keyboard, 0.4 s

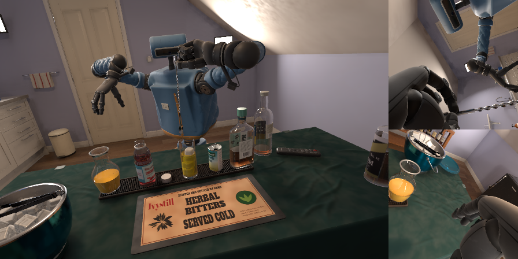R -404 200 865, 0 100 0, -58 0 -81, 96, tips 17 -13 122, 29 106 124, 6 107 125, -18 107 121. L -64 23 641, -99 15 -8, 13 39 -91, 0, tips 17 -37 107, 24 -51 109, 6 -45 63, -14 -43 56. Camera 1218, -3 37 93, 100 9 0

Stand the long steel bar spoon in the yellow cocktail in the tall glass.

L> d1 f29 s6
